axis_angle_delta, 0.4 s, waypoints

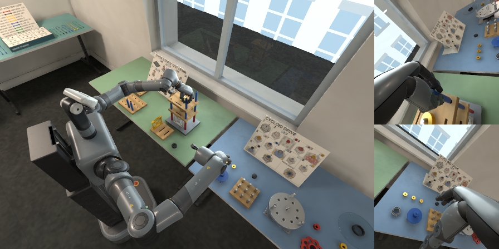R 537 -360 305, 0 0 -100, 100 0 0, 96, tips 17 -13 122, 29 106 123, 6 107 125, -18 107 121. L 637 93 326, 2 3 -100, -88 47 0, 6, tips 17 -33 123, 24 -54 124, 6 -57 123, -14 -43 57. Base. Camera 140 -670 1207, 35 52 -78, 85 -52 3

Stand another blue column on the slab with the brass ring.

right position: 0.1 0.0 0.0; rotation: -0.15 0.99 -0.01 0.1
left position: 0.2 -0.1 0.9; rotation: 0.11 0.99 0.08 0.4; gripper: 0.0; thumb: 0.0 -1.4 -0.4; index: 0.0 0.2 -0.1; middle: 0.0 1.0 -0.5; ring: 0.0 0.0 0.0
base: 0.0 0.0 0.0
